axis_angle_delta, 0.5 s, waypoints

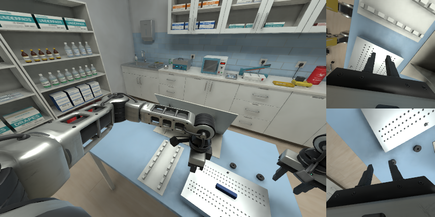R 473 -267 107, 0 0 -100, 39 92 0, 44. L 387 41 111, 0 -1 -100, 99 14 0, 29. Base. Camera 119 41 540, 74 38 -55, 46 -89 0

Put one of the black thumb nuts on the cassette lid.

right position: 5.6 2.6 -5.1; rotation: -0.02 -0.04 1.00 8.4
left position: 0.7 14.2 2.4; rotation: 0.02 0.00 1.00 14.7
base: 0.0 0.0 0.0
